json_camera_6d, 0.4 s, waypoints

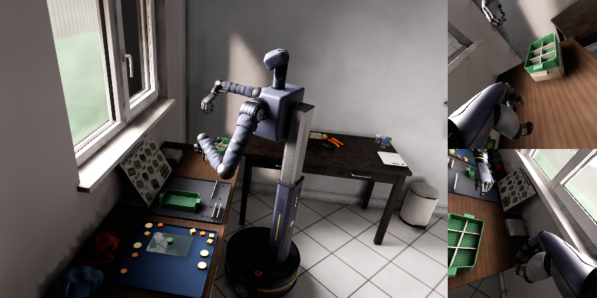R -114 -275 2358, -5 89 45, -77 25 -59, 14, tips 15 32 125, 21 61 125, 4 61 126, -12 62 122, -28 63 109. L -138 51 2059, -5 85 53, 20 53 -83, 25, tips 15 -18 125, 15 -74 125, 7 -43 74, -10 -40 66, -22 -39 59. Base. Camera 1119, 5 -89 -45
{"right": {"position": [-0.114, -0.275, 2.358], "rotation": [0.637, 0.377, -0.672, -0.769, 0.253, -0.587], "gripper": 0.014, "thumb": [0.015, 0.032, 0.125], "index": [0.021, 0.061, 0.125], "middle": [0.004, 0.061, 0.126], "ring": [-0.012, 0.062, 0.122], "little": [-0.028, 0.063, 0.109]}, "left": {"position": [-0.138, 0.051, 2.059], "rotation": [0.979, -0.060, 0.197, 0.199, 0.529, -0.825], "gripper": 0.025, "thumb": [0.015, -0.018, 0.125], "index": [0.015, -0.074, 0.125], "middle": [0.007, -0.043, 0.074], "ring": [-0.010, -0.040, 0.066], "little": [-0.022, -0.039, 0.059]}, "base": [0.000, 0.000, 0.000]}

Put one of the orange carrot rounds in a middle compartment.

{"right": {"position": [-0.114, -0.275, 2.359], "rotation": [0.637, 0.378, -0.672, -0.769, 0.254, -0.587], "gripper": 0.013, "thumb": [0.015, 0.033, 0.124], "index": [0.021, 0.061, 0.125], "middle": [0.004, 0.061, 0.126], "ring": [-0.012, 0.061, 0.122], "little": [-0.028, 0.063, 0.109]}, "left": {"position": [-0.188, 0.128, 1.936], "rotation": [0.865, -0.197, 0.462, 0.497, 0.466, -0.732], "gripper": 0.022, "thumb": [0.015, -0.020, 0.124], "index": [0.015, -0.073, 0.125], "middle": [0.006, -0.043, 0.074], "ring": [-0.010, -0.040, 0.065], "little": [-0.021, -0.039, 0.060]}, "base": [0.000, 0.000, 0.000]}
